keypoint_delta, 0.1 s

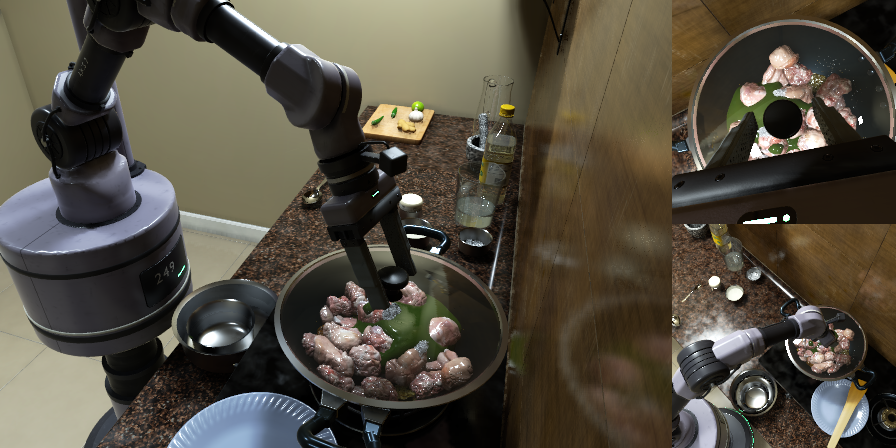R 79 449 538, 36 90 -23, -53 0 -85, 70. Camera 764, 0 55 83, 100 -1 0

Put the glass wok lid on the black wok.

R495489502501500500501500500
